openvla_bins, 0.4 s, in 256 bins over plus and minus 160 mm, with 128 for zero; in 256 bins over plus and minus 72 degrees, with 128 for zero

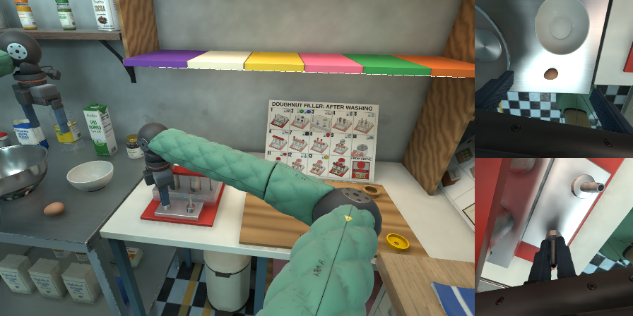R -224 130 771, -1 87 49, 52 42 -75, 9. L -556 -95 737, -1 87 49, 95 16 -28, 110. Base. Camera 551, 1 -87 -49

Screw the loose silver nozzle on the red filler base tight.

128 128 128 128 128 128 56 128 128 128 128 128 128 255 128 128 128
